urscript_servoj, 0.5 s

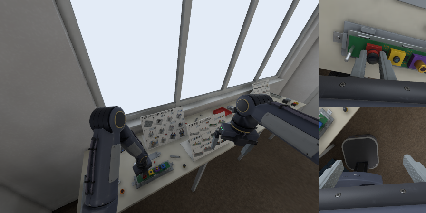R joints -13 8 5 91 -20 87 20, 400 -197 428, 0 0 -100, 0 -100 0, 110. L joints -6 44 -13 123 -43 17 86, 369 205 64, 1 0 -100, 74 -67 0, 22. Torso joints 597. Base. Camera 59 21 830, 81 20 -55, 24 -97 0
servoj([-0.2348, 0.1404, 0.0854, 1.5930, -0.3436, 1.5266, 0.3558]) # right
rq_move(0) # right
servoj([-0.1094, 0.7651, -0.2205, 2.1431, -0.7456, 0.2943, 1.5090]) # left
rq_move(204) # left
set_torso([0.597])
set_base([0.000, 0.000, 0.0000])

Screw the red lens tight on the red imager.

servoj([0.0842, 0.7566, 0.0051, 2.1377, -1.0338, 0.4107, 0.7094]) # left
rq_move(212) # left
set_base([0.000, 0.000, -0.0001])
